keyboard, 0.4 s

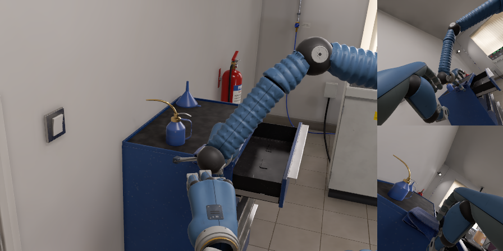R 156 645 1348, 22 75 62, 25 -66 71, 90, tips 28 -2 200, 36 94 197, 7 134 199, -22 169 194. L 81 593 897, -8 64 77, 6 77 -63, 66, tips 26 -29 198, 37 -120 200, 7 -121 199, -22 -121 194. Camera 840, 1 37 93, 100 -4 0

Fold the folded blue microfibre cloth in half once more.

R> a23 w28 k11 j4 z10 thumb -1 -7 -2 index 0 6 1 middle 0 -4 0
